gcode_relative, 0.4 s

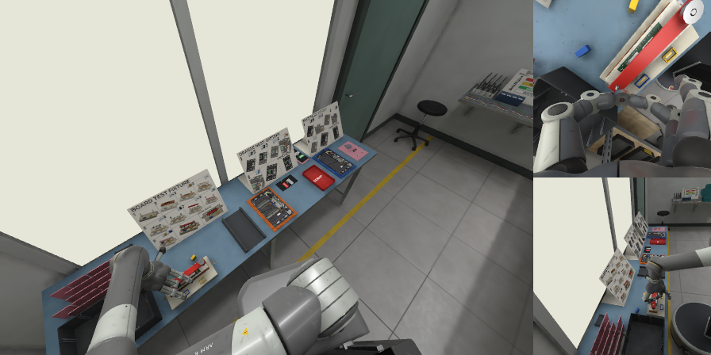R 331 487 136, -1 -2 -100, -47 -88 2, 19, tips 0 -22 157, 30 95 176, 0 20 159, -30 95 176. Base. Camera 14 135 1063, 62 -19 -76, -29 -96 0

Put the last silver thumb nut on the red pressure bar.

G91 G1 X-2.2 Y8.6 Z-13.3 A0.0 B-0.1 C0.8 S3.9
